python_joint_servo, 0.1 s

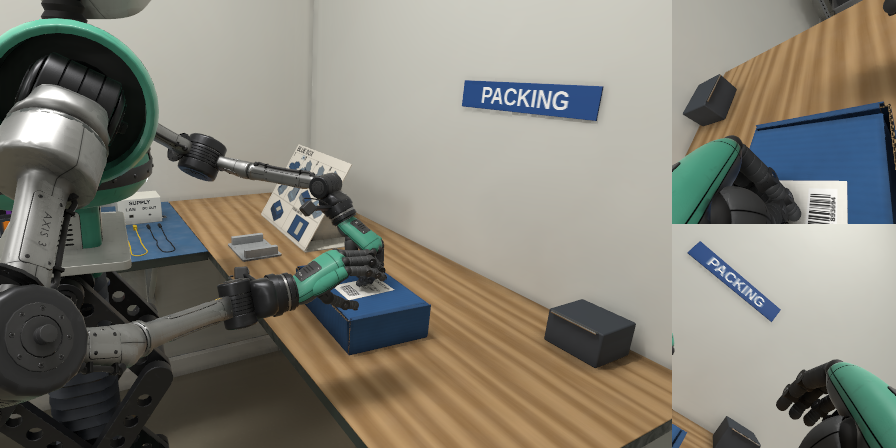R joints -24 50 -22 125 -81 -44 113, 424 -226 174, 84 0 -54, 54 0 84, 52, tips 15 14 125, 21 80 126, 4 81 126, -13 81 122, -27 84 110. L joints 56 19 -71 77 58 -51 -3, 521 -48 96, 0 0 -100, -57 82 0, 0, tips 12 -57 119, 19 -46 123, 3 -51 125, -12 -51 122, -28 -53 110. Torso joints 371. Base. Camera 50 -884 524, 42 86 -30, 90 -43 4
right.servo_j([-0.426, 0.867, -0.391, 2.181, -1.419, -0.765, 1.973])
right.gripper.move(0.052)
right.move_thumb(0.015, 0.014, 0.125)
right.move_index(0.021, 0.080, 0.126)
right.move_middle(0.004, 0.081, 0.126)
right.move_ring(-0.013, 0.081, 0.122)
right.move_little(-0.027, 0.084, 0.110)
left.servo_j([0.977, 0.338, -1.233, 1.349, 1.015, -0.891, -0.051])
left.gripper.move(0.000)
left.move_thumb(0.012, -0.057, 0.119)
left.move_index(0.019, -0.046, 0.123)
left.move_middle(0.003, -0.051, 0.125)
left.move_ring(-0.012, -0.051, 0.122)
left.move_little(-0.028, -0.053, 0.110)
torso.move(0.371)
base.move(0.000, 0.000, 0.000)

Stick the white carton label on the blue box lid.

right.servo_j([-0.445, 0.891, -0.362, 2.188, -1.409, -0.767, 1.988])
right.gripper.move(0.062)
right.move_thumb(0.015, 0.008, 0.125)
right.move_index(0.021, 0.085, 0.126)
right.move_middle(0.004, 0.086, 0.125)
right.move_ring(-0.013, 0.086, 0.122)
right.move_little(-0.027, 0.088, 0.109)
left.servo_j([0.944, 0.394, -1.239, 1.477, 0.959, -0.911, 0.032])
left.move_thumb(0.017, -0.069, 0.112)
left.move_index(0.020, -0.036, 0.119)
left.move_middle(0.005, -0.043, 0.121)
